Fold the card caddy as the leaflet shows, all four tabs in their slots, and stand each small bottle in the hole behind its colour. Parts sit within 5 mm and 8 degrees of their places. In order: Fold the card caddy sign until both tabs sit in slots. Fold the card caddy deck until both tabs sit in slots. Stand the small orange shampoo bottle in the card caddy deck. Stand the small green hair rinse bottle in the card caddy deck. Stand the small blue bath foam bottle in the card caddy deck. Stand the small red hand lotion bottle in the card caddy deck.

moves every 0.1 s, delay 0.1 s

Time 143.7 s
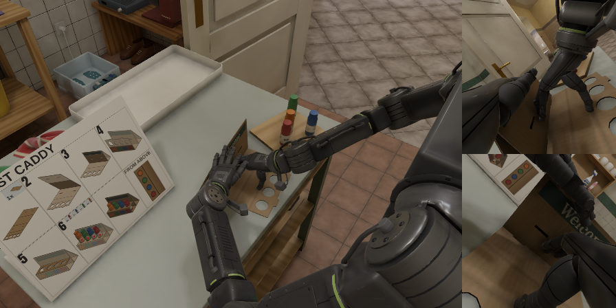C546 R516698421481598510414479546081t515501605i519597601m508597604r489599598l476588586e613641434 L505686408520588542485545412021t546413562i523387590m504371585r482371572l464395569e511649300

Rt499491498i500506496m489512493
Rt499492499i500503498m489512493r500502500
Rt499496500i500501499m492512493
hold
hold
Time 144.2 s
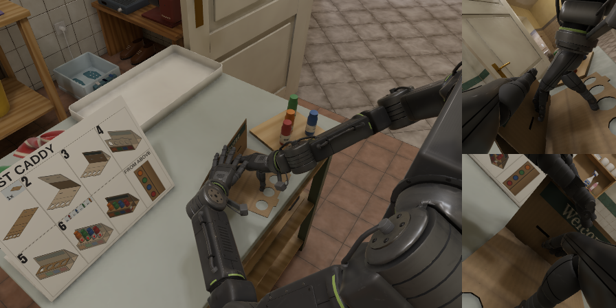C546 R516698420481598509414479546081t514493604i519598600m498601601r488602598l476588586e613641434 L505686408520588542485545412021t546413562i523387590m504371585r482371572l464395569e511649300

hold
L502502500
L502503500
R499501502 L503504500
Rm508500501r501499500 L503505500
Rm510500501r501498500
Rt499500500m510500501 L503506500
R500501501m510503499 L504506499
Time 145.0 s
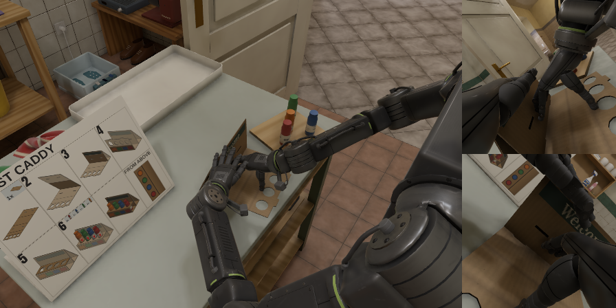C546 R516698421481598510414479546081t514492604i519597601m503600602r488601598l476588586e613641434 L505687408520588542485546412021t546413562i523387590m504371585r482371572l464394568e511649300

Rt500502500m506506497 L504507499
Rm500509495
Rm493511494
Rm490512494
Rm489513493
